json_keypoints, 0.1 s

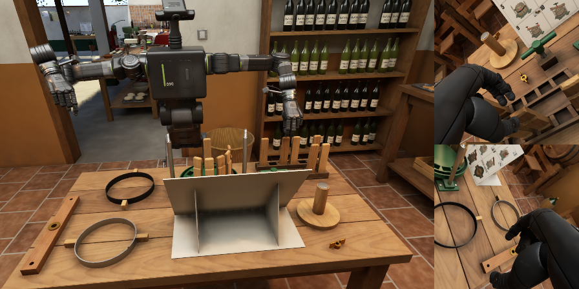R 409 -390 347, 1 0 -100, 77 64 0, 35, tips 14 12 124, 15 81 125, 7 44 74, -10 40 66, -22 39 60. L 388 477 193, 0 0 -100, -100 1 0, 24, tips 15 -27 124, 24 -66 125, 6 -66 126, -10 -40 66, -22 -39 60. Base. Camera 1398 84 664, -89 7 -45, 9 100 -2
{"right": {"points": [408.0, -389.9, 466.8, 387.5, -407.8, 346.7, 429.9, -372.1, 346.9], "thumb": [14.4, 12.1, 124.4], "index": [14.7, 81.4, 125.4], "middle": [6.6, 43.6, 73.7], "ring": [-9.8, 40.4, 66.0], "little": [-21.6, 39.0, 59.9]}, "left": {"points": [388.5, 477.4, 312.7, 366.7, 477.0, 192.7, 410.3, 476.6, 192.7], "thumb": [14.9, -27.3, 124.2], "index": [24.2, -65.8, 125.0], "middle": [6.4, -66.1, 125.6], "ring": [-10.3, -40.3, 66.2], "little": [-21.6, -39.0, 59.7]}, "base": [0.0, 0.0, 0.000]}

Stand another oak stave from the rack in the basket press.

{"right": {"points": [407.9, -389.9, 466.8, 387.6, -407.7, 346.7, 429.7, -372.2, 346.9], "thumb": [14.5, 12.1, 124.4], "index": [14.7, 81.5, 125.4], "middle": [6.6, 43.7, 73.8], "ring": [-9.8, 39.9, 65.6], "little": [-21.1, 39.3, 59.1]}, "left": {"points": [387.9, 477.4, 296.8, 366.5, 477.0, 176.8, 409.3, 476.6, 176.8], "thumb": [14.9, -28.2, 124.2], "index": [24.2, -65.4, 125.1], "middle": [6.3, -64.5, 125.1], "little": [-21.3, -39.0, 59.9]}, "base": [-0.1, 0.0, 0.000]}
